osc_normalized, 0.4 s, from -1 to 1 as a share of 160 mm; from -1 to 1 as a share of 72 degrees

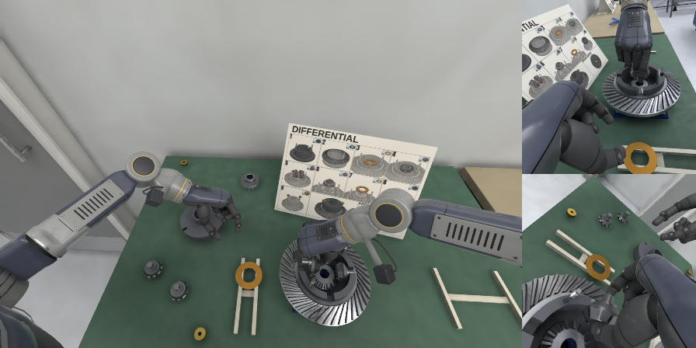R 348 -101 147, 0 0 -100, 0 100 0, 22, tips 15 21 124, 14 72 125, 6 45 63, -10 43 56, -22 42 51. L 395 101 186, -42 -33 -84, -40 90 -16, 18, tips 15 -24 124, 15 -70 126, 7 -43 74, -10 -41 66, -21 -39 59. Base. Camera 113 4 711, 67 4 -74, 5 -100 0

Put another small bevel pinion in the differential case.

[-0.006, -0.001, -0.013, -0.002, 0.005, 0.001, 0.85, -0.003, -0.012, 0.006, -0.002, 0.007, 0.006, 0.000, 0.000, 0.000, 0.000, 0.000, 0.000, 0.000, 0.000, 0.000, -0.270, 0.492, -0.238, 0.082, -0.174, -0.237, 0.62, 0.000, 0.000, 0.000, 0.000, 0.000, 0.000, 0.000, 0.000, 0.000, 0.000, 0.000, 0.000, 0.000, 0.000, 0.000, 0.000, 0.000, 0.000]
